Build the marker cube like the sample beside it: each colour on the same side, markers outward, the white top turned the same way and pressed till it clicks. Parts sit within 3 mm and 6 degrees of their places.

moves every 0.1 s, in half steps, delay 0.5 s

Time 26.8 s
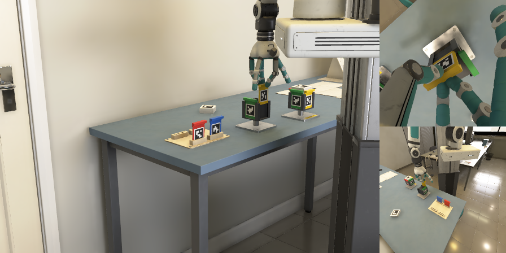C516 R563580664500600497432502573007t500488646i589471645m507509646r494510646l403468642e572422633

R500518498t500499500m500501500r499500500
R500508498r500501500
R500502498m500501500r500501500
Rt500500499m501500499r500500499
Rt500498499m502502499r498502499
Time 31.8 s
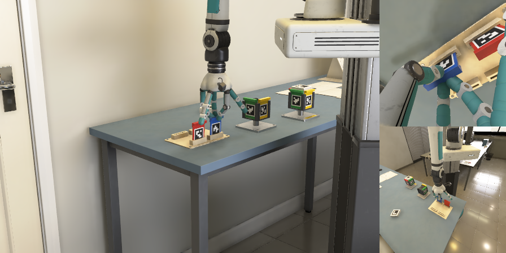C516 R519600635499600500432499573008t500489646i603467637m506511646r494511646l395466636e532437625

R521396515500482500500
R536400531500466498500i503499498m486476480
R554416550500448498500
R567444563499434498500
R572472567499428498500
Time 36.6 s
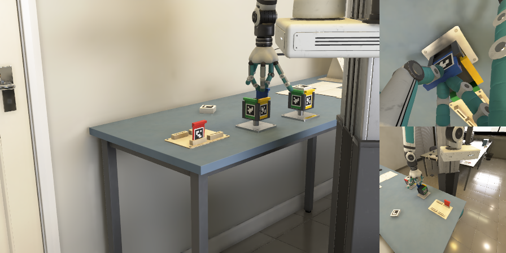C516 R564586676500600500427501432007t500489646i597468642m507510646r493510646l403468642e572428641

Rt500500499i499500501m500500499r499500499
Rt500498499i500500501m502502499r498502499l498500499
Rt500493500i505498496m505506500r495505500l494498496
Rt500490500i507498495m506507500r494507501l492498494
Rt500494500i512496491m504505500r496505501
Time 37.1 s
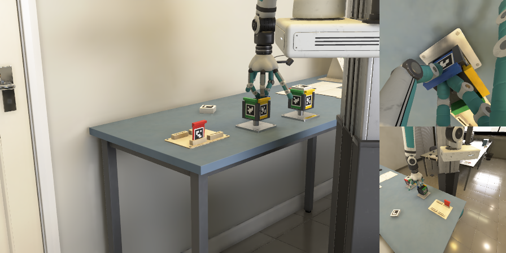C516 R564591676500600501427501432012t500486647i598468641m508512647r493512646l403468642e571432645

Rm502502501r498502501l491497493
R500488498t500500501i506498495l491497492
R499476498i504499497l493497494
R494464492500504500500i504499497
R485462484500512500500i504499496l496499497
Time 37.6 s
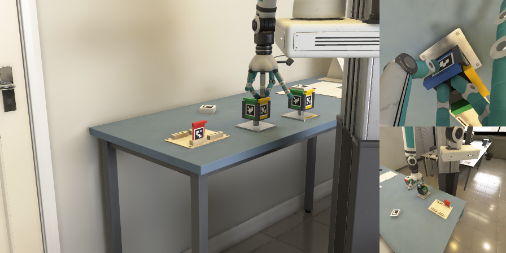C516 R564591676500600501427501432028t500477646i603466638m513518646r487518646l398467639e571432645

R463474464500528500500i504499497l496499497
R440490442500546500500i504499496l496499496
R422498430500558500500i503499497l497499497
R414500422500564502500l496499497
R413500417500566502500
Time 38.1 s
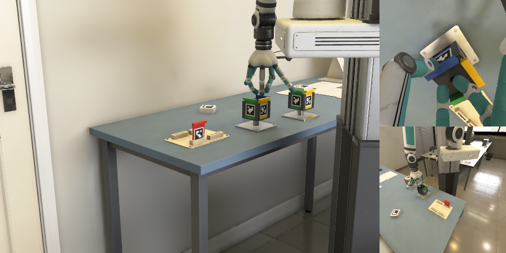C516 R563586675500600501425501433029t500477647i610464632m513518647r487518647l392465634e571428641

R413498417498568501500l498499498
R413498417498568501500
R415500418500566502500
R415502418500566502500
R413504419500568502500
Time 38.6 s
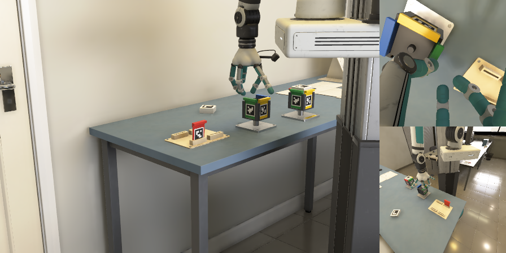C516 R545584659501600501403501475029t500477647i613464629m513518647r487518647l389464631e561424632

R414512420500566502500
R421532425497560503500
R434544439497550503500
R458540461500534502500
R480526481500518502500
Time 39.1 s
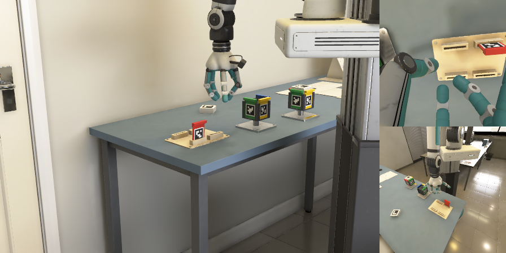C516 R519584635501600501409501542029t500477647i613463629m513518647r487518647l387463629e542424616

hold
hold
hold
R500500500
R500502500
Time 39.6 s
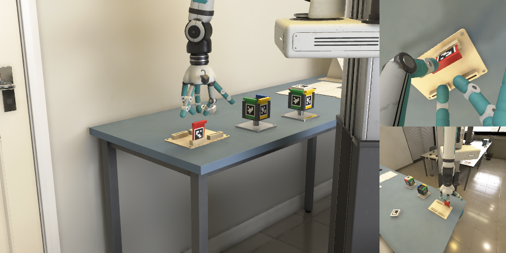C516 R505593621501600501432500573029t500477647i613463629m513518647r487518647l387463629e528431610

R500510500
R502520500t500503500m498497500r502498500
R502528500t500504498m497497498r502497498
R500526502t500501500m499499500r500499500
R502520500t500503500m498497500r502498500
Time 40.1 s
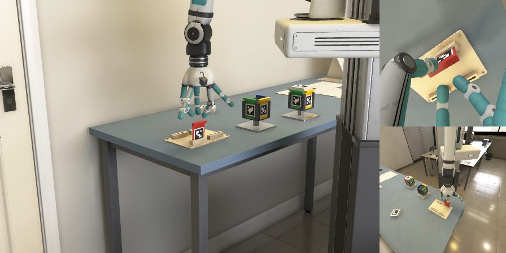C516 R505593621500600500432500573029t500477647i613463629m513518647r487518647l387463629e527432610

R502510500t500504501m498497501r502497501
Rt500505500m497496500
R502500500t500505500m497495500r503496500
Rt500505500m496495500r503495500
Rt500505500m496495500r503495500
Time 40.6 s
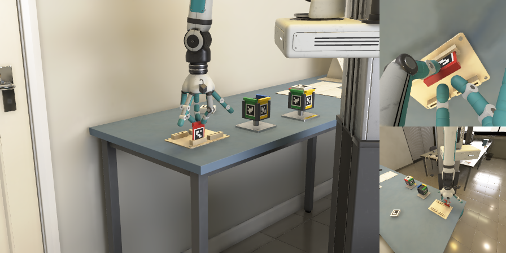C516 R504600621500600500432500573024t500480647i613463629m512516647r488516646l387463629e523437612

Rt500500499m500499499r504495499
R502498500t500512493i498501502m494490493r506492494l501501501
R502492500t500524483i494502505m488482485r512484486l504502503
R502484500t500532475m483476479r516478479l506502506
R502458500i494502505r515478480l506502505
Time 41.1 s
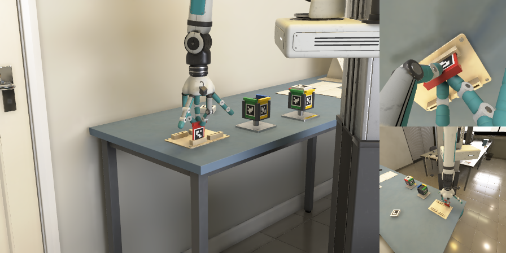C516 R504600621500600500432500573012t500486647i613463629m508511648r491512647l387463629e523438612

R504428501t500530477i494502505r514478481l506502505
R509404506500512500500t500529477i494502505m485476480l506502505
R517394516500526500500i494502504l506502504
R526402529498546500500i494502504l506502504
R535420541498566500500i493502504l506502504
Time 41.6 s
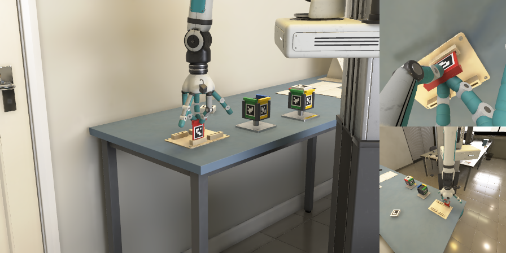C516 R504598621500600500432500573007t500488646i608465633m506510646r494510646l392465633e524436612

R542450549498576500500i493502504l506502504
R543476552500580498500i494502504m486476480r513477481
R544494550500582498500i495502503
R543498552500582500500
R545498552500582500500i499500500
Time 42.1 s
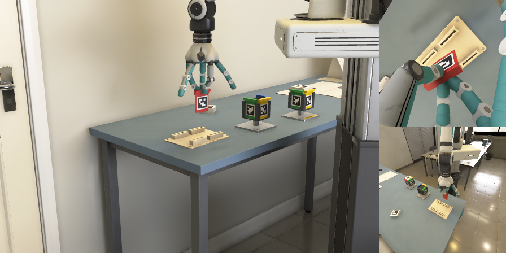C516 R509571627499600500459500591007t500488646i598468641m506510646r494510646l402468641e547416605

R546498550500582500500i499500500
R544500550500580500500
R544500550500580498500i498501501
R544498550500582498500
R544498550500582500500
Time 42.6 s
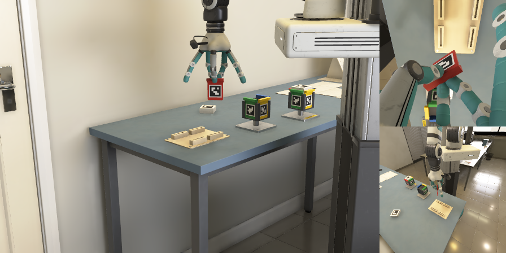C516 R520568639499600499525501597007t500488646i591471645m506510646r494510646l406470643e554415609

R546500550500582500500
R546500550500582500500
R544498550500580500500
R544498550502580499500m487475480
R544498550502582499500
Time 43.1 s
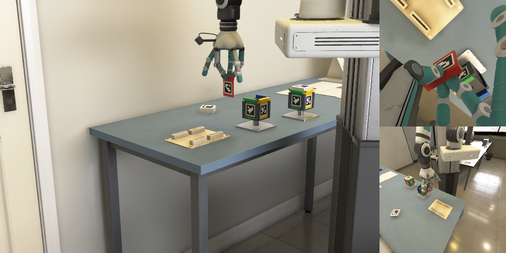C516 R531568652499600499585501552007t500488646i589471645m506510646r494510646l406470644e559415615

R544500548500582500500
R539504544500576500500r512476480
R536512539500566498500
R524514528502546499500
R513516513502526500500
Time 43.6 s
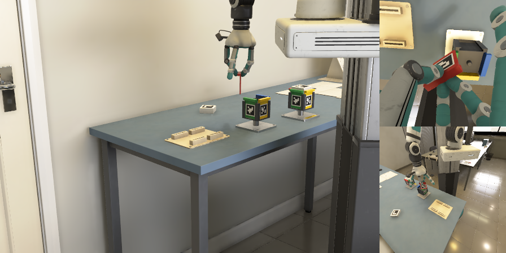C516 R543568666498600500598502479007t500488646i589471645m506510646r494510646l406470644e565416622

R507510506500512500500
hold
hold
hold
R499504498502500499500m488475480
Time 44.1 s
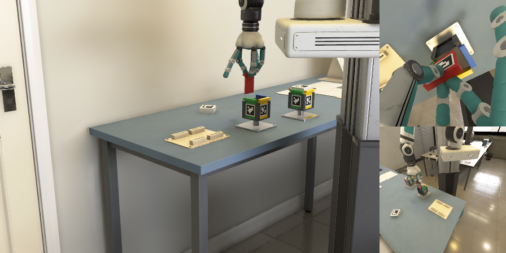C516 R552571676498600501569502428007t500488646i589471645m506509646r494510646l406470644e569420629

R499508498
R499512496502498499500
R499512496
R500512498
R502512500
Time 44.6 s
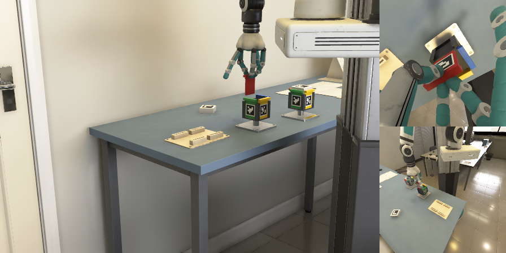C516 R552572677499600501568502427007t500488646i589471645m506509646r494510646l406470644e569420630

R502510499r511476481
R500508498
R500508498
R500508498
hold
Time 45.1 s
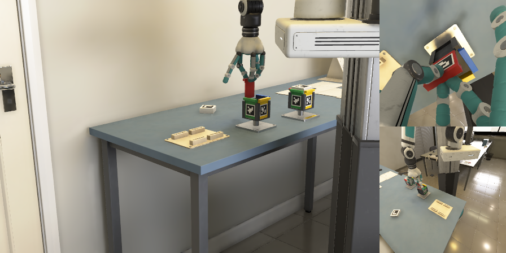C516 R552576676500600502568502427007t500488646i589471645m506509646r494509646l406470644e567422632

Rm489474481
hold
hold
R500508500
R500518500
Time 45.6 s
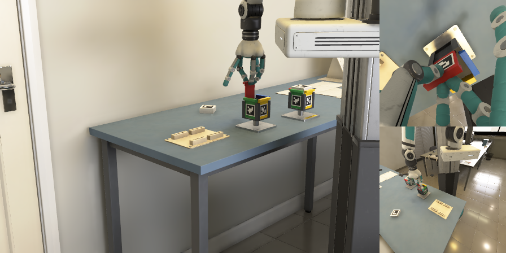C516 R552578676500600502568502427007t500488646i589471645m506509646r494509646l406470644e567424634

R500530498
R500538498
R500540498
R500536498t500523484m490481487r509482487
R500528498t500508495m497493496r503493496
R500518498t500499500m501500500r499500500
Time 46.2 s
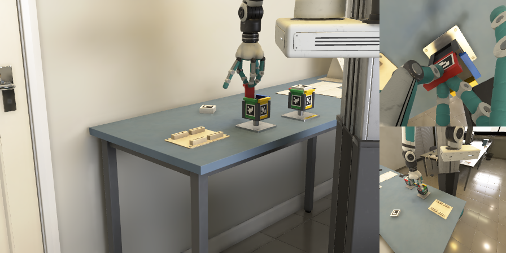C516 R552582676500600502568502427007t500488646i589471645m506509646r494509646l406470644e566426637

R500508500
R500502498t500500499m500500499r500501499
R500500498t500500499m501500499r500500499
Rt500498499m502502499r498502499
Rt500494500i508497496m505506500r495506500l494498496
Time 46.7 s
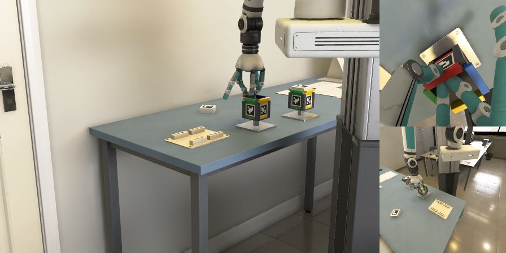C516 R552591676500600502568502427009t500487646i589471645m507510647r493510646l406470644e564432642

Rt500491500i513495492m507508500r494508500l489497493
Rt500494501i518494488m505506501r496505501l486495490
R500496498i515495489m502503500l488496490
R500488498i510497492l492497493
R500476500t500501500i506498495l496499497
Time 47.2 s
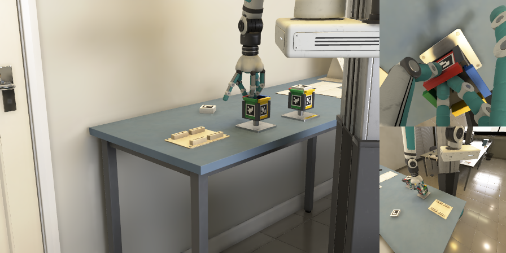C516 R552591676500600502568502427017t500483646i591471645m509513646r491513645l405469643e563433643

R493466502500498500500l496499496
R482462508500496500500t500498500i502499498m501501500r498502500l497499497
R453474526500488500500t500494500m503504500r496505500
R425490546500480500500t500491500m505507500r495507500
R410500567498474500500t500490500m507509501r494509501
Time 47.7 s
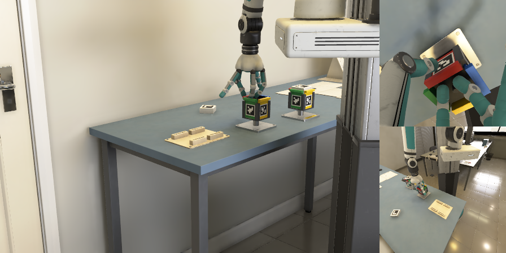C516 R552590676500600502568502427030t500477647i610464632m513519646r487518646l391465633e564432643

R408500585498470500500t500489500m507510501r493509501
R416506599498468500500t500489500m507510500r493509500
R427516608500470500500t500489500m507509500r493509500
R442538612500472502500t500489500m507509500r493510500
R456558615500472502500t500492500m505507500
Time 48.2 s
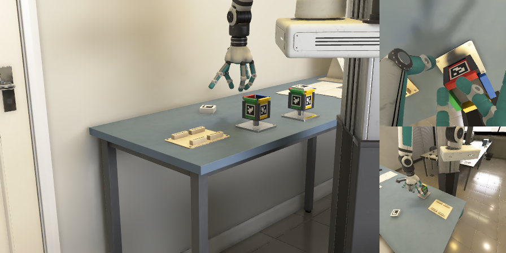C516 R537584686500600502578501437045t500469647i612463629m518525646r482525647l388464630e558432641

R470570608500476500500
R480568600502480500500
R488558584501482502500m501501500
R495538556501488502500
R499520529
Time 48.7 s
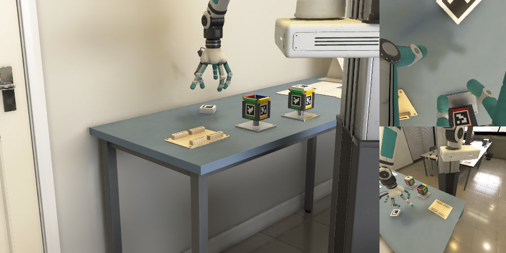C516 R519592715500600499592499461079t500452647i612463629m528538647r472538647l388464629e550454654

R502506509504498501500
R502500500
hold
hold
R505504495
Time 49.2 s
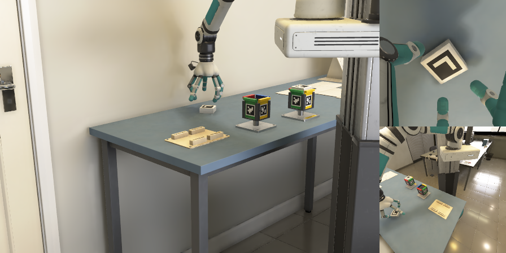C516 R515605734500600499596499474083t500450647i612463629m529540647r471540647l388464629e549479662

R509510490
R511516488500502500500
R511520490t500502500m499499500r501498500
R508524494t500505500m497496500r503496500
R505526495t500505500r503495500
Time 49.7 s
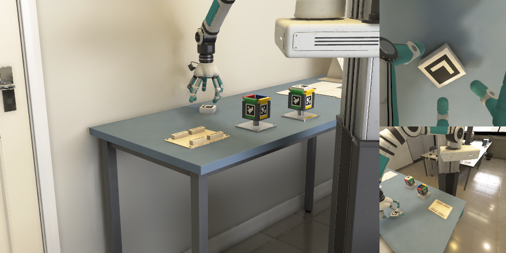C516 R515606734500600500597500474083t500450647i612463629m529540647r471540647l388464629e549479662

R503520497t500506500m497496500r503495500
R501512496t500506500m497496500r503495500
R500502498t500506500m497496500r504495500
Rt500506500m497496500r504495500
R502498499t500506500m497496500r504495500
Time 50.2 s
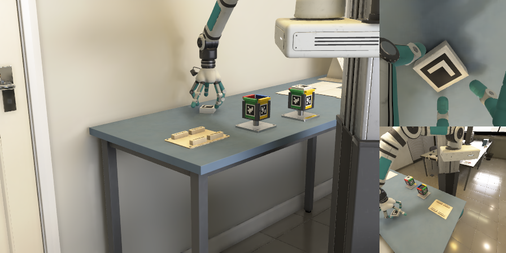C516 R517611732500600500596500473078t500453647i612463629m528538647r473538647l388464629e549481662

Rt500500499m497496500r501499500
Rt500507498m497496499r504494498
Rt500520492i496502504m491487494r511485493l504501504
Rt500532485i494502505m485479489r517477487l506502505
Rt500534482i494502505m483476487r518474485l506502505
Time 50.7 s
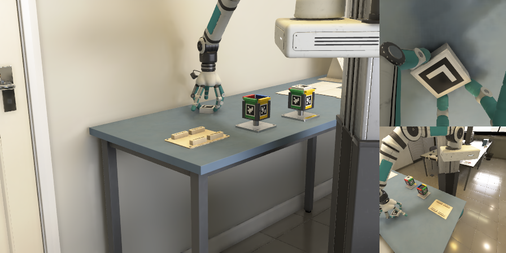C516 R517614732500600500596500473062t500461647i612463629m523532647r477532648l388464629e549484663

Ri494502505m484476487r516474486l506502505
Ri494502505m485476487r515473486l506502505
Ri494502504l506502505
Ri494502504l506502504
R503492497i494502504m486475488r514473486l503501502
R503484497i493502504l502501501
R505462481500494500500i493502504r514472486l503501502
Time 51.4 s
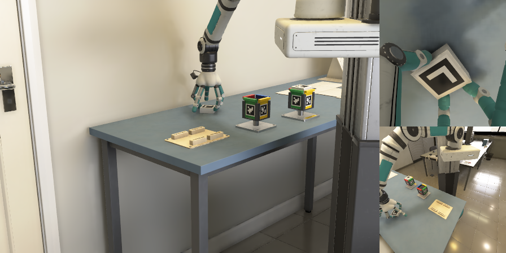C516 R517614732500600500596500473057t500464646i605466636m521531646r480531646l395466636e549484663

R507432454500486500500
R511412429500476500500i495502503m487475488l504501502
R520408408500468500500
R527412395500464500500
R540418386498458500500r513472486l503501501
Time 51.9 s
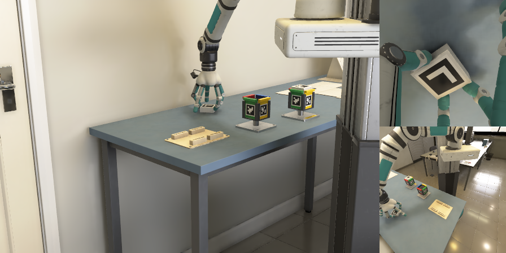C516 R517612732500600500596500474057t500464646i595469642m521531646r480531646l401468641e549479662

R551428381498452500500
R567454383498448500500m488474488l504501502
R578478389498448500500
R590494400498448500500
R597498412498448500500
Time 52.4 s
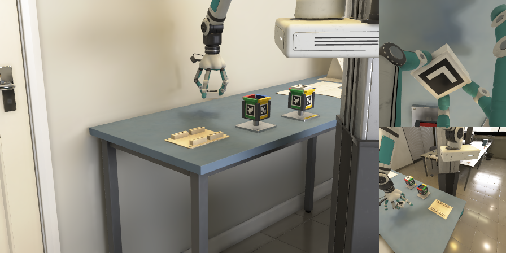C516 R521592713500600501600500496057t500464646i590471645m521531646r480530646l406469643e551452653

R597500429498454500500
R589498445499460498500
R564498464499472498500r512471486
R535498482500486500500
R514500493500494500500
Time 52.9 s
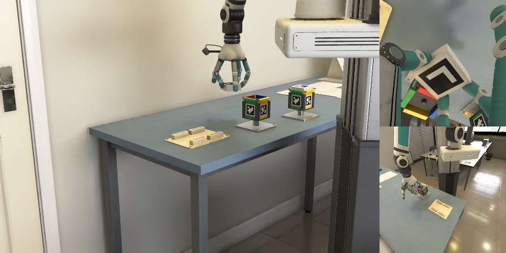C516 R539582684499600501591500542057t500464646i589471645m521531646r479530646l410470645e560430639

Rm489473488
R500500500499500498500
hold
hold
R499502498
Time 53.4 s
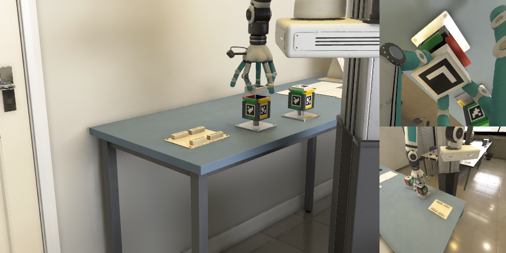C516 R559582671499600500573501568057t500464646i589471645m520531646r479530646l410471645e570424636

R499508496
R499512496502500500500m490473488r511471486
R499514498
R498512500
R500510500
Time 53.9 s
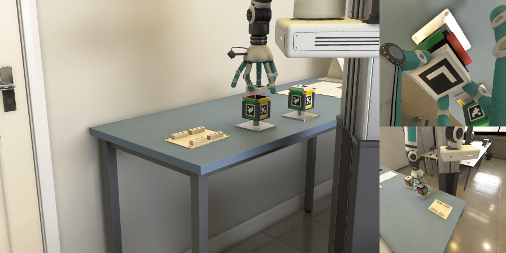C516 R559582671500600500573500568057t500463646i589471645m521531646r479530646l410471645e569425636

R500510498
R500510498
R500508500
Rm491473488
R500500498
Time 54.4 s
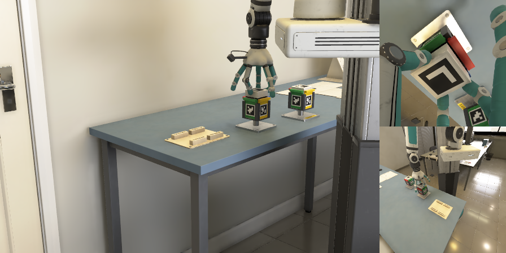C516 R558586671500600500573500568057t500463646i589471645m521530646r479530646l410471645e568427639

hold
R500500498
hold
hold
hold
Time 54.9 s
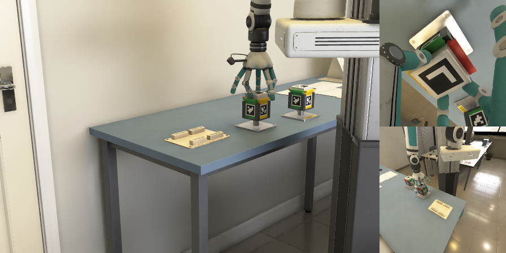C516 R558588671500600500573500568057t500463646i589471645m521530646r479530646l410471645e568428640

Rm492473488r510471487
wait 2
Rt500518493m494487495r507486495
Rt500501500m499500500r500500501
Rt500499500m500501500r499500500
R499500498m501500500r499500500
Rt500500499m501500500r499500500
Rm501500500r499500500
Rt500496500i502499499m504503500r497504500l498500499
Rt500494500i512496493m505504500r495505500l488496493
Ri513496492r495506499l484495490
Rt500498500i513496492r495505500l485495490
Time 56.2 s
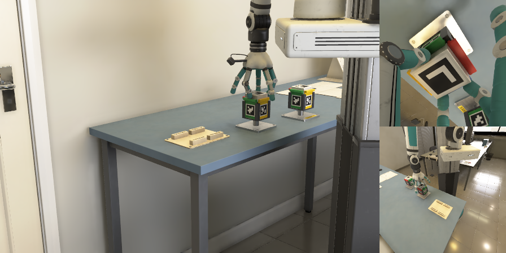C516 R558588671500600500573500568062t500461647i589471645m521533646r478532647l410471645e567429640

R502494500i512496491m501500500l488496491
R502486500i510497492r500499500l492497493
R500480498t500502500i507498494m498498500r502497500l494498495
R499480498500498500500t500506500m496495500r505494500
R497484497t500509500i503499497m494492500r506492500
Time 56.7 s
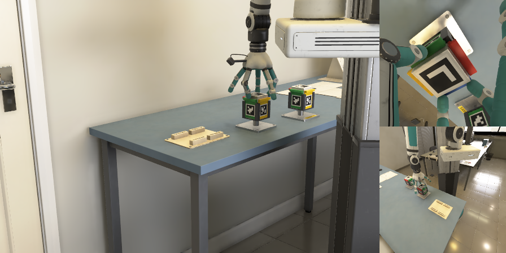C516 R558588671500600500573500568074t500455646i600468639m526536646r474536646l398467638e567429640

R497490495t500511500m494491500r507491500
Rt500511500m493491500r507491500
Rt500511500m493491500r507491500
Rt500511500m493491500r507491500
Rt500503499i499500500m498497499r502497499
